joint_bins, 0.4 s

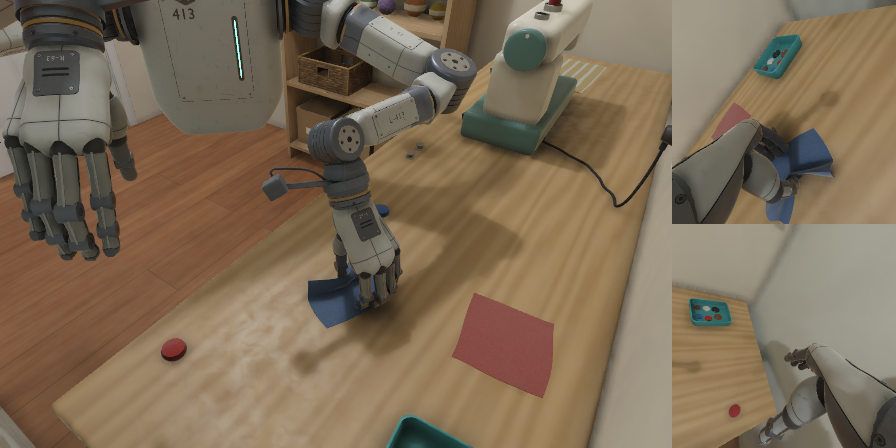R joints 95 27 -70 92 -118 95 -122, 526 -67 259, 0 0 -100, 100 0 0, 96, tips 15 -12 123, 21 106 124, 4 106 125, -13 107 122, -28 104 102. L joints 62 51 -76 111 43 -85 83, 454 187 19, -14 -6 -99, -91 -39 15, 39, tips 15 -20 125, 21 -74 125, 4 -74 125, -12 -74 122, -28 -77 110. Torso joints 483. Camera 890 78 506, -76 14 -63, 17 98 1

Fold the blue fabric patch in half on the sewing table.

128 128 128 128 128 128 128 255 128 128 128 128 128 128 128 128 128 128 128 128 128 128 128 128 128 128 128 128 128 128 35 130 114 124 128 137 126 129 134 127 128 134 128 128 136 128 128
